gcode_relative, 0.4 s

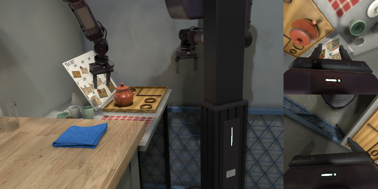R 421 -137 132, 0 0 -100, 0 100 0, 110. L 358 399 144, 24 4 -97, -18 98 -1, 58. Base. Camera -1028 701 515, 89 -33 -30, -37 -93 -7

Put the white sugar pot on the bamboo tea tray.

T2 G91 G1 X-18.0 Y80.8 Z-27.8 A0.3 B0.2 C6.0 S67.9
